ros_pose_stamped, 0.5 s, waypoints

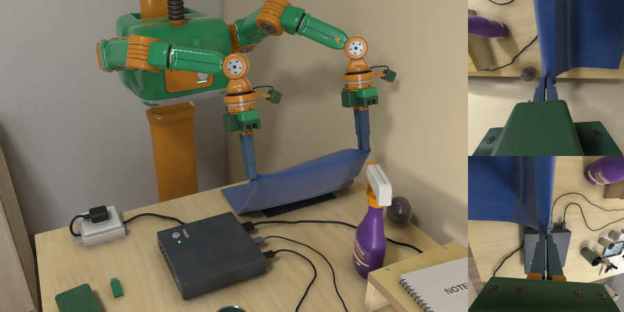R 477 12 900, 29 0 -96, 96 -2 29, 2. L 478 310 899, 28 2 -96, -96 1 -28, 3. Camera 1252 -361 1420, -80 35 -49, 41 91 -2
right_pose: {position: {x: 0.4772, y: 0.0125, z: 0.8997}, orientation: {x: 0.705, y: 0.694, z: 0.107, w: 0.103}}
right_gripper: {position: 0.0024}
left_pose: {position: {x: 0.4775, y: 0.3100, z: 0.8986}, orientation: {x: -0.696, y: 0.704, z: -0.095, w: 0.107}}
left_gripper: {position: 0.0027}

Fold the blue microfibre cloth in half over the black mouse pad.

right_pose: {position: {x: 0.4533, y: 0.0164, z: 0.8823}, orientation: {x: 0.705, y: 0.692, z: 0.112, w: 0.109}}
right_gripper: {position: 0.0036}
left_pose: {position: {x: 0.4566, y: 0.3123, z: 0.8808}, orientation: {x: -0.695, y: 0.708, z: -0.074, w: 0.097}}
left_gripper: {position: 0.0038}
